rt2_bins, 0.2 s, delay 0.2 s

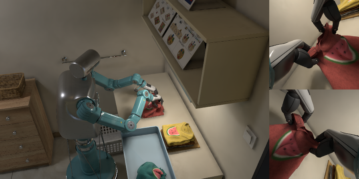R 616 -1 98, 20 0 -98, 92 34 18, 2, tips 16 41 122, 21 58 124, 4 59 124. L 609 123 93, 19 1 -98, -93 31 -18, 2, tips 16 -41 122, 21 -58 124, 4 -59 124. Base. Camera 177 -1434 1378, 14 79 -60, 98 -20 -3

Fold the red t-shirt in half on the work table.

0 122 128 142 127 121 128 255 128 128 128 128 128 128 128 128 128 122 128 142 126 121 128 255 127 126 128 128 129 128 128 128 128 128 128 128
